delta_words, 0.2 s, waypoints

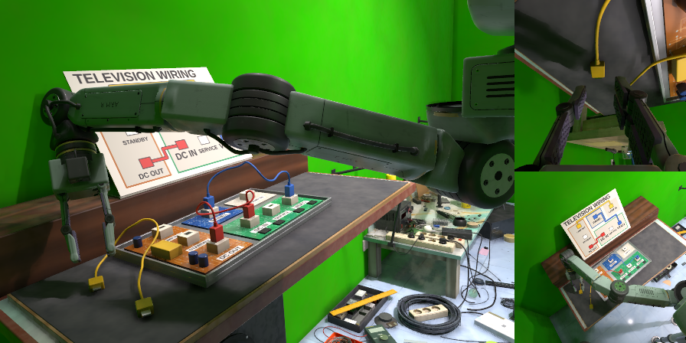R -280 230 571, 22 85 -48, 92 -1 40, 38. Base. Camera 308, -2 22 97, 100 8 0

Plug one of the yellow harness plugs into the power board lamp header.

R left 5 down 2 away 3 tipnear 1 B500500500
